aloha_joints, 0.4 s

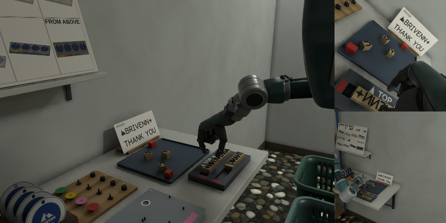R joints -37 48 9 127 22 -53 35, 353 -318 59, 2 -2 -100, 100 -10 2, 15, tips 15 26 124, 15 68 125, 6 43 74, -10 40 66, -21 39 59. Torso joints 780. Base. Camera 87 390 412, 49 -83 -29, -87 -50 -3
[-0.638, 0.845, 0.156, 2.222, 0.377, -0.930, 0.611, 0.16, 0.015, 0.026, 0.124, 0.015, 0.068, 0.125, 0.006, 0.043, 0.074, -0.010, 0.040, 0.066, -0.021, 0.039, 0.059, 0.780, 0.000, 0.000, 0.000]

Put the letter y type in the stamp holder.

[-0.356, 0.874, 0.001, 2.095, 0.444, -0.999, 0.589, 0.18, 0.015, 0.025, 0.124, 0.015, 0.069, 0.125, 0.006, 0.043, 0.074, -0.010, 0.040, 0.066, -0.021, 0.039, 0.059, 0.780, 0.000, 0.000, 0.000]
